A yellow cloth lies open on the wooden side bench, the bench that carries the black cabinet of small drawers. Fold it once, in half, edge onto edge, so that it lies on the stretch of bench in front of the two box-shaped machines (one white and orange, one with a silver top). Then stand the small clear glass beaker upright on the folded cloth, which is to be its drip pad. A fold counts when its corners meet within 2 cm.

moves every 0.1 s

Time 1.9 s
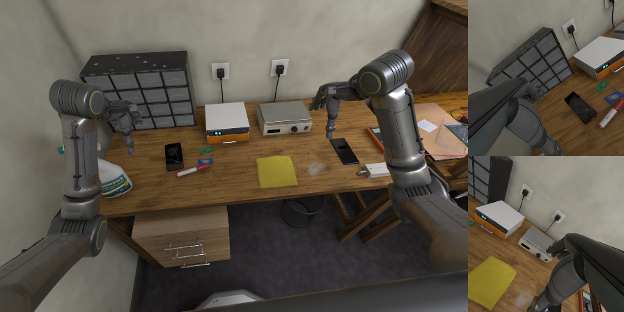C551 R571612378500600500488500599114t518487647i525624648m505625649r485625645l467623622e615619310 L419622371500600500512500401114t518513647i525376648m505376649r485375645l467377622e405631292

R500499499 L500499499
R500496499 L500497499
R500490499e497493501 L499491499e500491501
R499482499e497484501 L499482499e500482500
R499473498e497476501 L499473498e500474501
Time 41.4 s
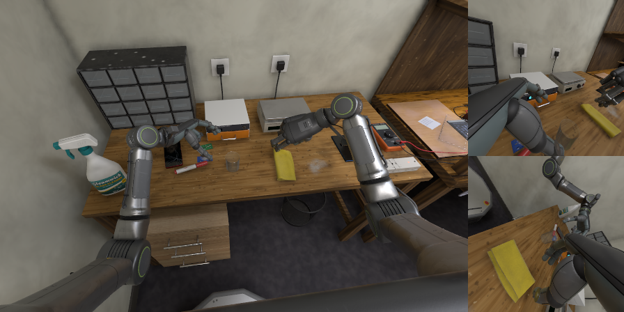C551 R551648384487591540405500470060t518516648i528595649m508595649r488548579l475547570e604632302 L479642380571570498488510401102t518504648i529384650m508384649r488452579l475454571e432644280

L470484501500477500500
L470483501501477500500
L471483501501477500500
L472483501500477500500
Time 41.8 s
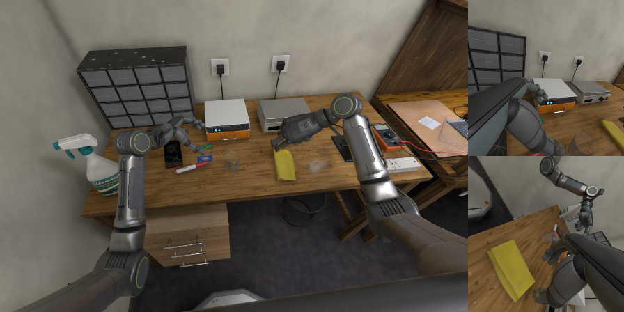C551 R551648384487591540405500470060t518516648i528595649m508595649r488548579l475547570e604632302 L468636382569570518516510402102t518504648i529384650m508384649r488452579l475454571e432647274

L472484501500477500500
L472484501500477500500
L473484501500478500500
L475485501500480500500
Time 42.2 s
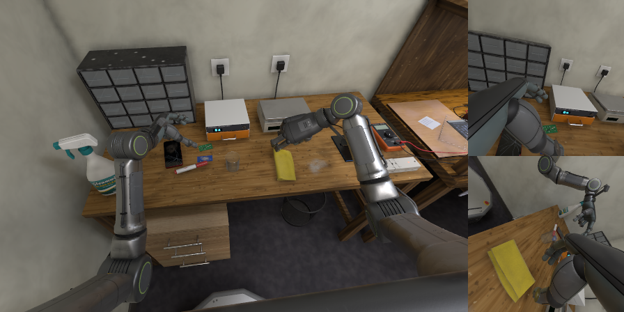C551 R551648384487591540405500470060t518516648i528595649m508595649r488548579l475547570e603632303 L459631384562570536542510410102t518504648i529384650m508384649r488452579l475454571e434648272

L479488501500484500500
L484491500500488500500
L491495500500492501500
hold
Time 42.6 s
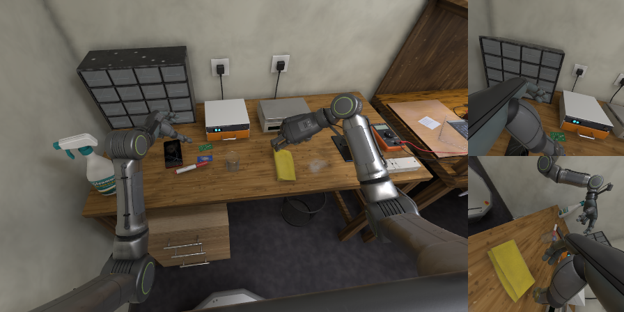C551 R551648384487591540405500470060t518516648i528595649m508595649r488548579l475547570e604632303 L453628384556570544554510416102t518504648i529384650m508384649r488452579l475454571e436649272

hold
L499499499500500500500
hold
hold
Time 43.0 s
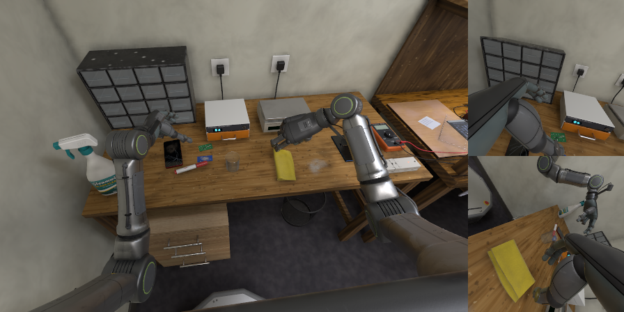C551 R551648384487591540405500470060t518516648i528595649m508595649r488548579l475547570e603632302 L453628384556570545554510417102t518504648i529384650m508384649r488452579l475454571e436648272

R488495495t500498500i500502500m500502500
R476491491t500495500i500505500m500505500
R461486487t500492500i500508500m500508500
R451483484t500490500i500510500m500510500
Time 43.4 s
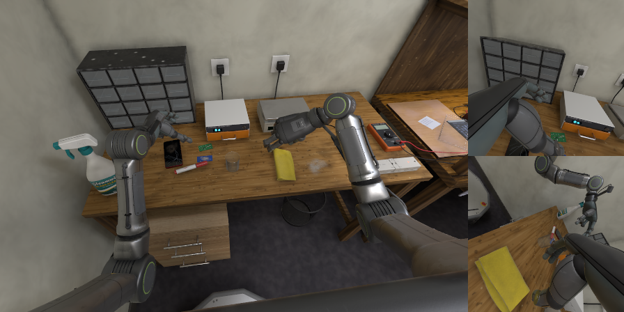C551 R544646382487591540404500470070t518512648i528600649m508600649r488548579l475547570e598634303 L453628384556570545554510417102t518504648i529384650m508384649r488452579l475454571e436648272

R444484482t500489500i500511500m500511500
R441488480t500489500i500511500m500511500
R440495480t500491500i500509500m500509500
R440501480t500494500i500505500
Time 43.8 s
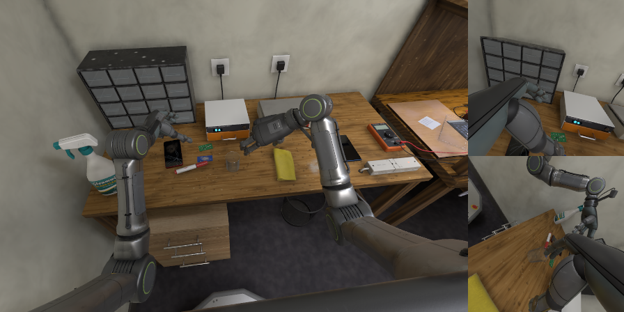C551 R522642375488591540404500471100t518497648i528615649m508614649r488548579l475547570e579639303 L453628384556570544554510417102t518504648i529384650m508384649r488452579l475454571e436648272

R443507481
R448510482500500500500
R459509485
R469507488
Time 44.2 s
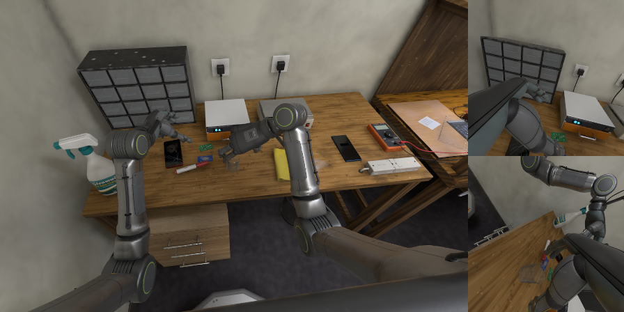C551 R505645369488591540404500471102t518495648i528616649m508616649r488548579l475547570e558643297 L453628384556570545554510417102t518504648i529384650m508384649r488452579l475454571e437648272

R483503493
R492501496
hold
hold
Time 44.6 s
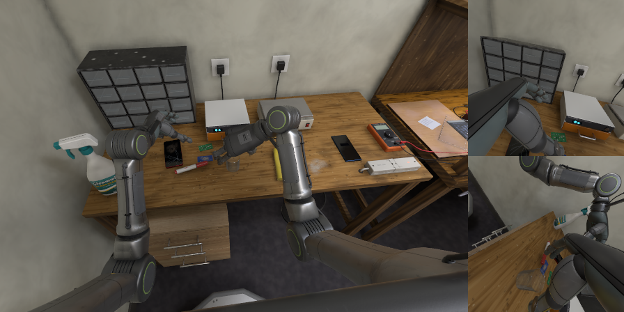C551 R502646368488591540404500471102t518495648i528616649m508616649r488548579l475547570e552644295 L453628384556570545554510417102t518504648i529384650m508384649r488452579l475454571e436648272

hold
R499506503
R497512506
R497516507
R497515506
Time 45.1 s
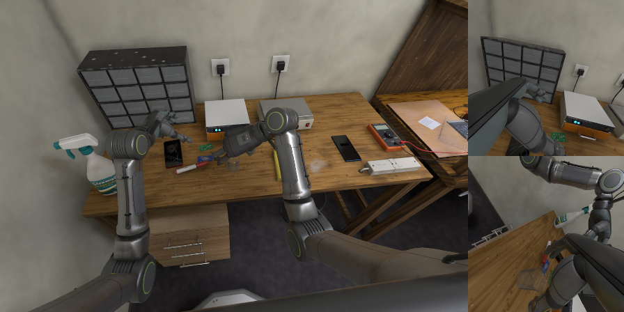C551 R501649370488591540404500470102t518495648i528616649m508616649r488548579l475547570e552644295 L453628384556570545554510417102t518504648i529384650m508384649r488452579l475454571e436648272

R498513506
R498513505
R498512505
R498513505
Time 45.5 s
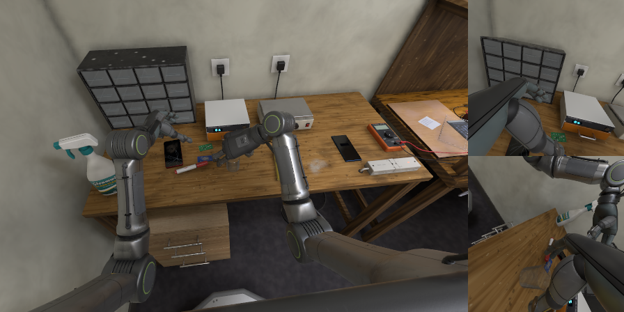C551 R500655372488591540404500471102t518495648i528616649m508616649r488548579l475547570e552645294 L453628384556570545554510417102t518504648i529384650m508384649r488452579l475454571e437648272

R498513505
R499513505
R499512505
R499511505
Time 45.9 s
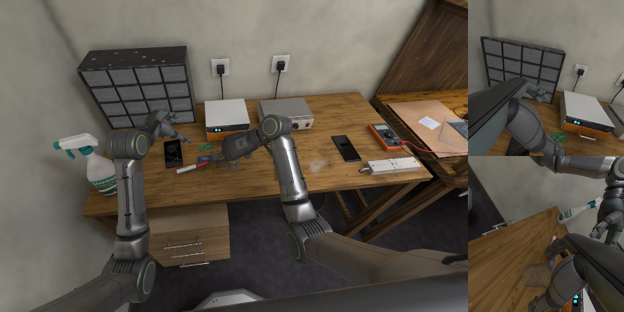C551 R500659374488591540404500471102t518495648i528616649m508616649r488548579l475547570e552645293 L453628384556570545554510417102t518504648i529384650m508384649r488452579l475454571e437648272

R499507503
hold
hold
R500499499
hold
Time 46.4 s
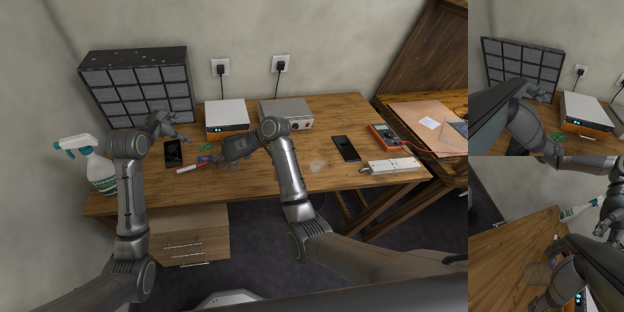C551 R500661375488591540404500471102t518496648i528616649m508616649r488548579l475547570e552645293 L453628384556570545554510417102t518504648i529384650m508384649r488452579l475454571e437648272

Rt500503500i500499500m500498500
Rt500506500i500496500m500495500
Ri500496500
Rt500505500i500496500m500495500
Rt500505500i500496500m500495500
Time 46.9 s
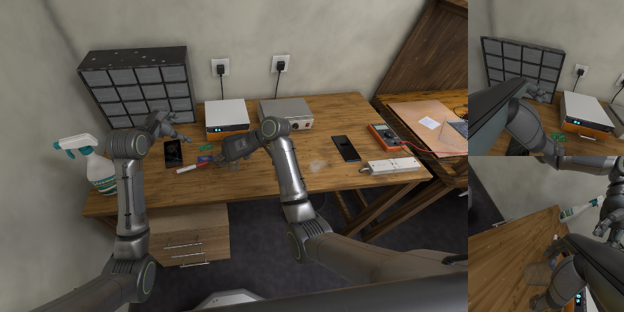C551 R500662375488591540404500471090t518502648i528611649m508610649r488548579l475547570e552645293 L453628384556570545554510417102t518504648i529384650m508384649r488452579l475454571e437648272

Rt500505500i500496500m500495500
Rt500505500i500496500m500495500
Rt500505500i500496500m500495500
Rt500505500i500496500m500495500
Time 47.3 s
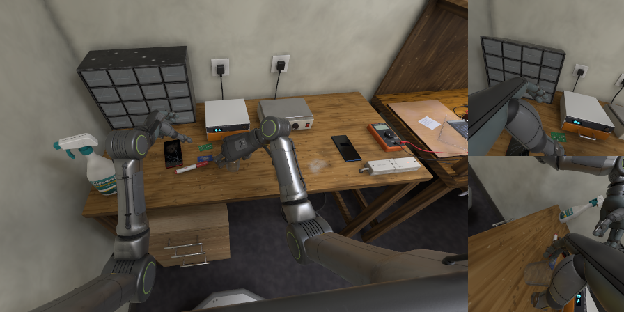C551 R500662375488591540404500471079t518508648i528606649m508604649r488548579l475547570e552645293 L453628384556570545554510417102t518504648i529384650m508384649r488452579l475454571e437648272

Rt500505500i500496500m500495500
Rt500504500i500496500m500495500
Rt500504500i500495500m500495500
Rt500504500i500496500m500495500
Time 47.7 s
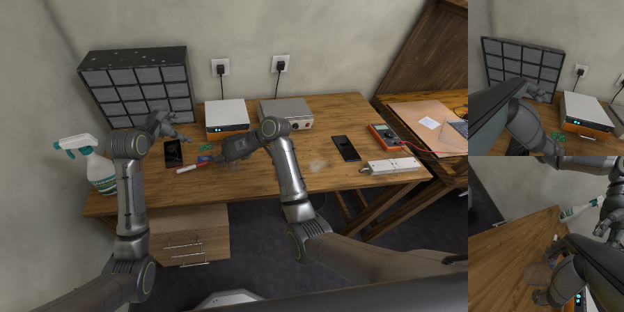C551 R500661375488591540404500471066t518514648i528600649m508597649r488548579l475547570e552645293 L453628384556570545554510417102t518504648i529384650m508384649r488452579l475454571e437648272

Rt500504500i500495500m500495500
Rt500504500i500495500m500495500
Rt500504500i500495500m500495500
Rt500504500i500495500m500495500
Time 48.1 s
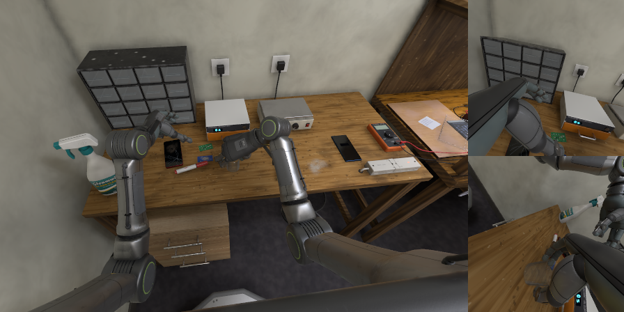C551 R500661375488591540404500471055t518519648i528594649m508590649r488548579l475547570e552645293 L453628384556570545554510417102t518504648i529384650m508384649r488452579l475454571e437648272

Rt500504500i500495500m500495500
Rt500504500i500495500m500495500
Rt500499500i500495500m500499500
Ri500498500
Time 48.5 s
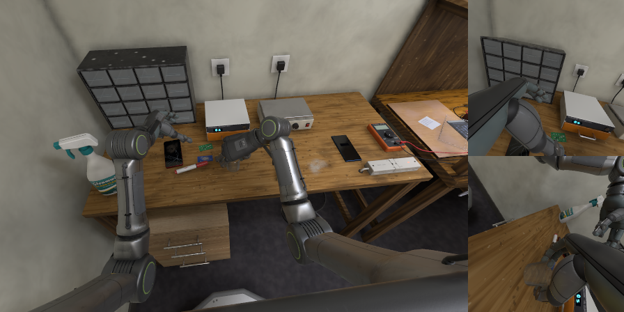C551 R500661375488591540404500471051t518519648i528589649m508588650r488548579l475547570e552645293 L453628384556570545554510417102t518504648i529384650m508384649r488452579l475454571e437648272

Rt500505500m500497499r500500499
Rt500512498i499497499m500494498r500500496l500500497
Rt501516498i499495499m500493498
Rt501514498i499494499r500500496l501500497
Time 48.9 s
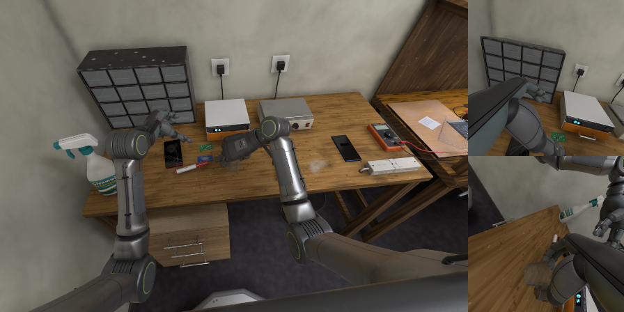C551 R500662375488591540404500471048t518522648i528589649m508587649r488548575l475547568e552645293 L453628384556570545554510417102t518504648i529384650m508384649r488452579l475454571e437648272

Rt501514498i500493499m500492498r500500497l501501497
Rr500500497
Rr500500497l500500497
Rr500501497l500500497
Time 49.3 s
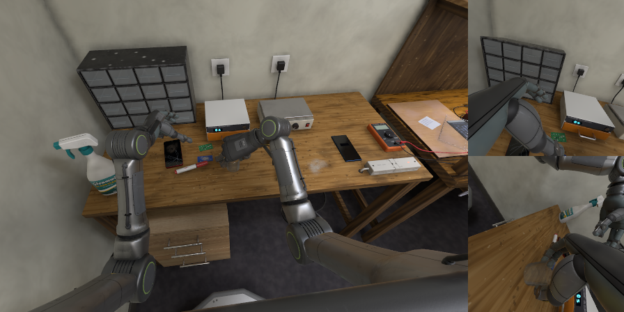C551 R500662375488591540404500471048t518522648i529588649m508586649r489548572l475548564e552645293 L453628384556570545554510417102t518504648i529384650m508384649r488452579l475454571e437648272

hold
R500497499r500501497l500501498
R500487499
R501476499r499501498l500501498
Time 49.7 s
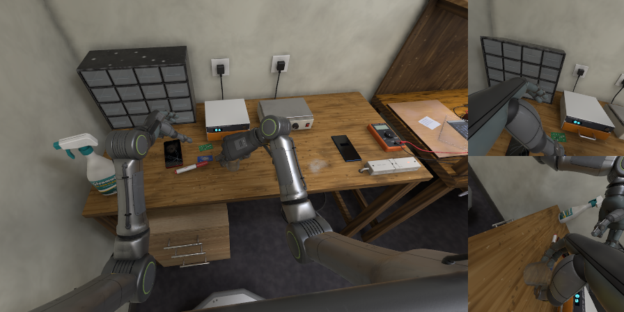C551 R500659375488591540404500471048t518522648i529588649m508586649r489549568l474549562e552645294 L453628384556570545554510417102t518504648i529384650m508384649r488452579l475454571e437648272

R505467500
R513467500
R529475501i499493499r500502499l500501500
R546486501
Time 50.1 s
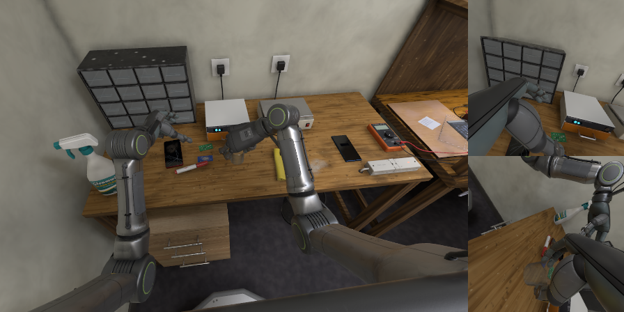C551 R506649376488591541404500471048t518522648i529588649m508586649r488550567l474550561e556642299 L454628384556570545554510416102t518504648i529384650m508384649r488452579l475454571e437648272

R559496502 L501499499
R566500502
R568502503
R567502502
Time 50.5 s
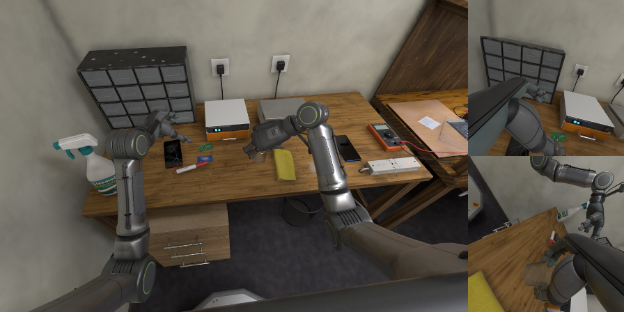C551 R528649377487591540404500470048t518521648i529588649m508586649r488551567l474550561e578641300 L453628384556570544554510416102t518504648i529384650m508384649r488452579l475454571e436648272

R564502502
R560501502
R549501502
R537501501
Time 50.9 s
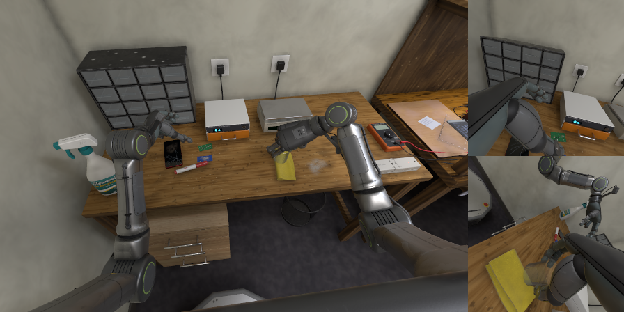C551 R547650378487591540404500470048t518521648i529588649m508586649r488551567l474550561e600637298 L453628384556570544554510416102t518504648i529384650m508384649r488452579l475454571e436648272

R521500500
hold
hold
hold
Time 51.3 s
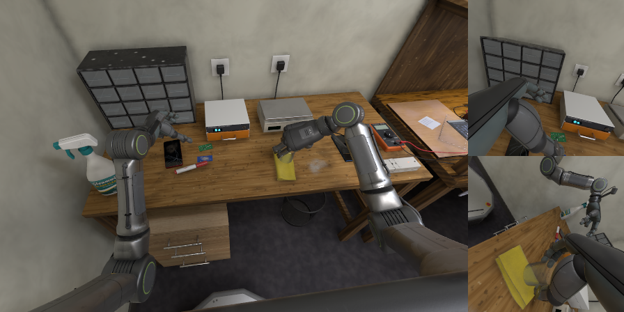C551 R551651378487591540404500470048t518521648i529588649m508586649r488551567l474550561e605635297 L453628384556570544554510416102t518504648i529384650m508384649r488452579l475454571e436648272

R499507499
R498515500
R498518500
R498516499
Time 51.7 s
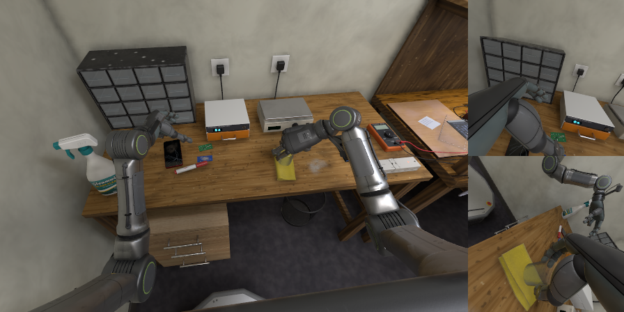C551 R551656378487591540404500470048t518521648i529588649m508586649r488551567l474550561e603637296 L453628384556570544554510417102t518504648i529384650m508384649r488452579l475454571e436648272

R499512499
R499510499t502514498
R499506499
hold
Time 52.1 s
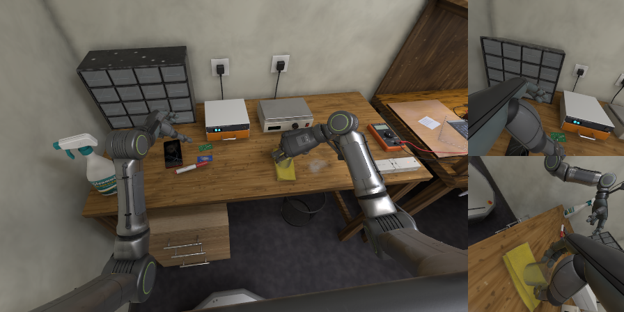C551 R551659379488591540404500470048t519521648i529588649m508586649r488551567l474550561e602638294 L453628384556570545554510417102t518504648i529384650m508384649r488452579l475454571e436648272

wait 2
Rt501511498i499495499m500495499
Rt500504500i500498500m500498500
Rt500499500i500501500m500501500
hold
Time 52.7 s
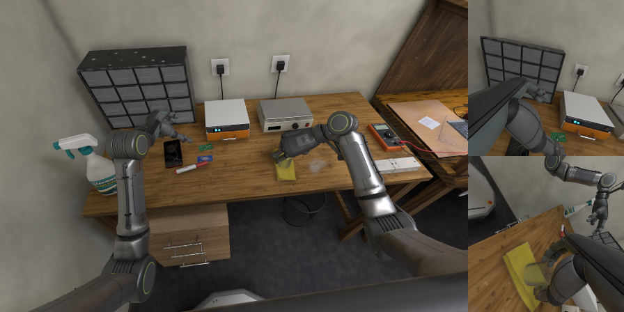C551 R551659378488591540404500470050t518520648i529589649m508587649r488551567l474550561e602638294 L453628385556570545554510417102t518504648i529384650m508384649r488452579l475454571e436648272

Ri500501500m500501500
Rt500499500i500501500m500501500
Rt500497500i500503500m500503500
Rt500493500i500506500m500509500r500499502l500498502
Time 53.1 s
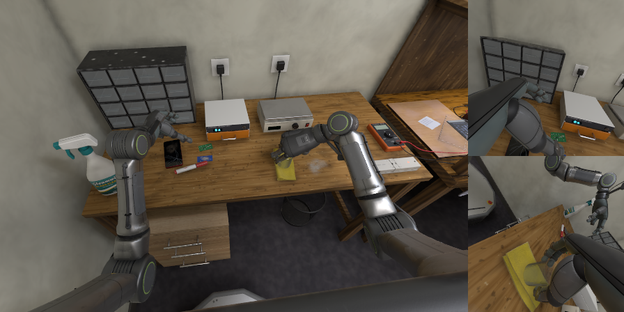C551 R551659378488591540404500471053t518518648i529591649m508589649r488551567l474550561e602638294 L453628384556570545554510417102t518504648i529384650m508384649r488452579l475454571e436648272

Rt500492500i500509500m500511500r500496504l500499503
Rt500491500i500511500m500512500r500498507l501498507
Rt500490500i500511500m500511500r500499505l501499504
Rt500489500i500511500m500511500r500500503l500500504
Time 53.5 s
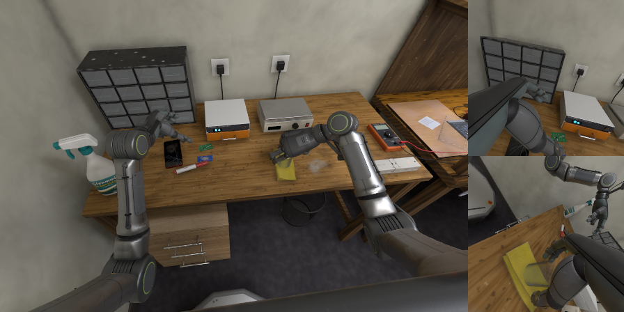C551 R551659378488591540404500471078t518508648i529603649m508603649r488548574l474548567e602638294 L453628384556570545554510417102t518504648i529384650m508384649r488452579l475454571e436648272

Rt500489500i500510500m500510500r500500502l500500502
Rt500491500i500509500m500509500r500500502
Rt500496500r500500502l501500502
Rt500499500r500500503
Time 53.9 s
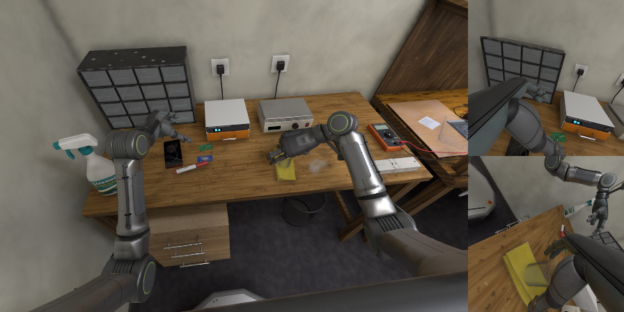C551 R551659378488591540404500471101t518496648i529615649m508615649r488548576l474548569e602638294 L453628384556570545554510417102t518504648i529384650m508384649r488452579l475454571e436648272

Rl500499501
Rl500499501
hold
R500498499
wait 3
R499498499
R499497499
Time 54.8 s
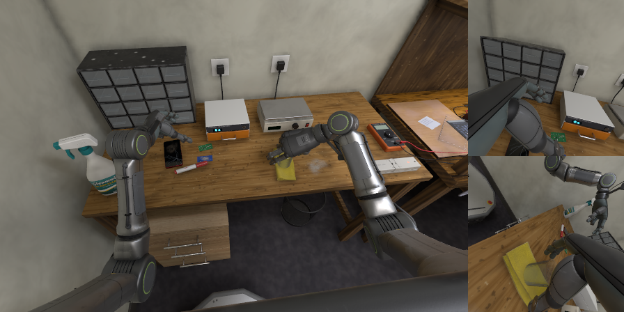C551 R551659378488591540404500471102t518496648i529616649m508616649r488548578l474547571e602638294 L453628384556570545554510417102t518504648i529384650m508384649r488452579l475454571e436648272

R500492496
R501487493
R502482491
R502481491
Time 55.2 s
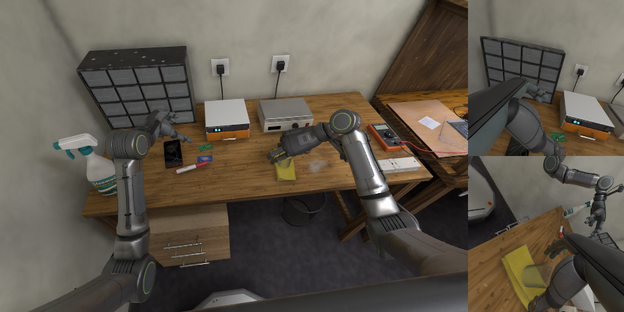C551 R551656377488591540404500470102t518496648i529616649m508616649r488548578l474547571e604637294 L453628384556570544554510416102t518504648i529384650m508384649r488452579l475454571e436648272

R502481491
R502481490
R502479489
R502477487
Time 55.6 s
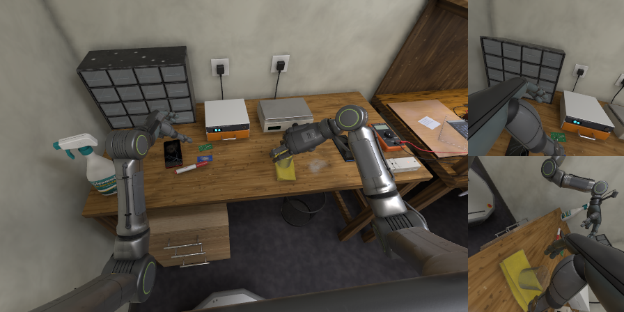C551 R552649374488591540404500471102t518496648i529616649m508616649r488548578l474547571e608636294 L453628384556570544554510416102t518504648i529384650m508384649r488452579l475454571e436648272

R501472484
R501468481
R501469481
R501475484500500500500
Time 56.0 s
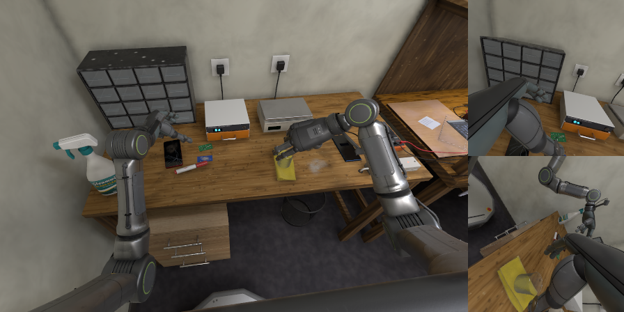C551 R553639368488591541404500471102t518496648i529616649m508616649r488548578l474547571e613633295 L453628385556570544554510416102t518504648i529384650m508384649r488452579l475454571e436648272

R500484490
hold
hold
hold
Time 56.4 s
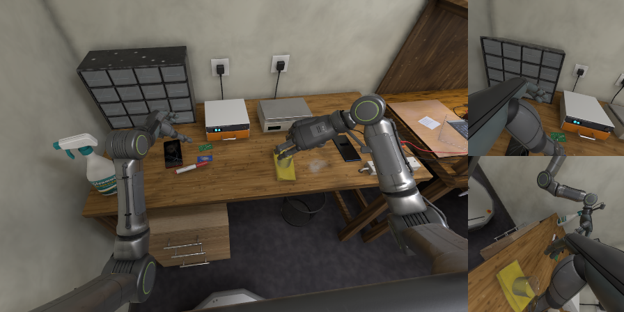C551 R553635366488591541404500471102t518496648i529616649m508616649r488548578l474547571e615631295 L453628385556570544554510416102t518504648i529384650m508384649r488452579l475454571e436648272

hold
hold
hold
hold
